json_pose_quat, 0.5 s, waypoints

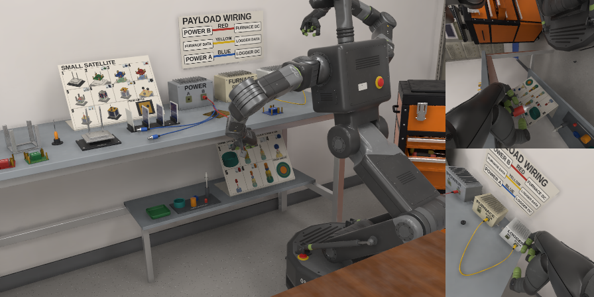R 448 -233 1113, 0 0 -100, 100 0 0, 19, tips 16 23 107, 17 70 107, 6 43 74, -10 40 66, -21 39 59. L 330 307 709, 76 -11 -63, 22 97 9, 18, tips 17 -23 107, 17 -70 108, 7 -43 74, -10 -40 66, -22 -39 59. Base. Camera -1069 1425 1341, 76 -56 -33, -60 -80 -4
{"right": {"position": [0.448, -0.233, 1.113], "rotation": [0.001, -0.707, -0.707, -0.002], "gripper": 0.019, "thumb": [0.016, 0.023, 0.107], "index": [0.017, 0.070, 0.107], "middle": [0.006, 0.043, 0.074], "ring": [-0.010, 0.040, 0.066], "little": [-0.021, 0.039, 0.059]}, "left": {"position": [0.330, 0.307, 0.709], "rotation": [0.428, 0.122, 0.896, -0.006], "gripper": 0.018, "thumb": [0.017, -0.023, 0.107], "index": [0.017, -0.070, 0.108], "middle": [0.007, -0.043, 0.074], "ring": [-0.010, -0.040, 0.066], "little": [-0.022, -0.039, 0.059]}, "base": [0.000, 0.000, 0.000]}

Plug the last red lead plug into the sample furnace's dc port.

{"right": {"position": [0.447, -0.233, 1.113], "ring": [-0.010, 0.040, 0.065], "little": [-0.022, 0.040, 0.059]}, "left": {"position": [0.324, 0.308, 0.710], "rotation": [0.468, 0.143, 0.871, 0.051], "thumb": [0.017, -0.024, 0.107], "index": [0.017, -0.070, 0.107], "little": [-0.021, -0.039, 0.060]}}
